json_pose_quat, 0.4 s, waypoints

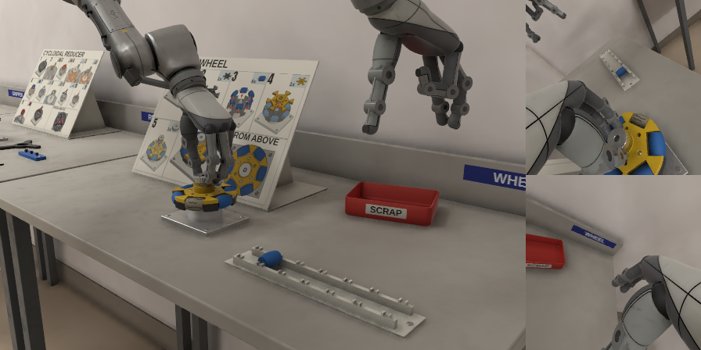R 653 -171 1015, 0 0 -100, 100 0 0, 104, tips 9 -10 133, 26 112 135, 7 113 135, -11 43 71. L 493 150 883, -1 1 -100, -35 94 1, 22, tips 15 -30 134, 26 -70 135, 6 -67 135, -11 -47 60. Camera 243 -662 1114, 39 88 -26, 91 -40 0
{"right": {"position": [0.653, -0.171, 1.015], "rotation": [0.001, -0.707, -0.707, 0.001], "gripper": 0.104, "thumb": [0.009, -0.010, 0.133], "index": [0.026, 0.112, 0.135], "middle": [0.007, 0.113, 0.135], "ring": [-0.011, 0.043, 0.071]}, "left": {"position": [0.493, 0.150, 0.883], "rotation": [0.004, 0.177, -0.984, -0.006], "gripper": 0.022, "thumb": [0.015, -0.030, 0.134], "index": [0.026, -0.070, 0.135], "middle": [0.006, -0.067, 0.135], "ring": [-0.011, -0.047, 0.060]}}

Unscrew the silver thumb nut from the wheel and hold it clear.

{"right": {"position": [0.652, -0.171, 1.016], "rotation": [0.000, -0.707, -0.707, 0.000], "ring": [-0.012, 0.043, 0.072]}, "left": {"position": [0.490, 0.150, 0.884], "rotation": [0.001, 0.416, -0.909, 0.000], "gripper": 0.007, "thumb": [0.016, -0.041, 0.132], "index": [0.025, -0.065, 0.134], "middle": [0.006, -0.064, 0.134]}}
